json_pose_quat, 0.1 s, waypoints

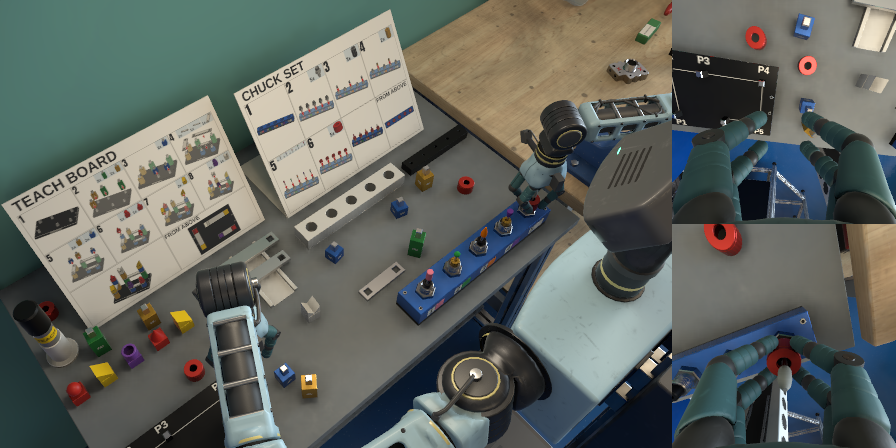R 317 -264 89, 0 0 -100, -34 -94 0, 11, tips 19 -13 130, 19 14 130, -19 15 130, -19 -14 130. L 377 406 167, -1 -1 -100, 15 -99 1, 35, tips 19 25 131, 19 -25 131, -19 -26 132, -19 26 132. Base. Camera -25 554 1119, 44 -37 -82, -64 -77 0
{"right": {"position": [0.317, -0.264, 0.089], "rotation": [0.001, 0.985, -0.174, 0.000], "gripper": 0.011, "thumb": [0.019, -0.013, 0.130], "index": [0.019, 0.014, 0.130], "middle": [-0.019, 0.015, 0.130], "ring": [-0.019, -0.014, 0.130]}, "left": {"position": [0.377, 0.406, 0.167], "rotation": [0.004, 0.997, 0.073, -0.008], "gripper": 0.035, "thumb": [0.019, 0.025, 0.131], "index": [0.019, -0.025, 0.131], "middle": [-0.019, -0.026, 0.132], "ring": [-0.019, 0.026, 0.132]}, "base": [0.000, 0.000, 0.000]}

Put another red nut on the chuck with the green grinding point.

{"right": {"rotation": [0.001, 0.985, -0.170, 0.001], "gripper": 0.000, "thumb": [0.018, -0.008, 0.128], "index": [0.019, 0.004, 0.126], "middle": [-0.019, 0.004, 0.127], "ring": [-0.019, -0.004, 0.126]}, "left": {"position": [0.422, 0.437, 0.128], "rotation": [-0.001, 0.988, 0.156, -0.002], "thumb": [0.019, 0.026, 0.131], "index": [0.019, -0.026, 0.131]}}
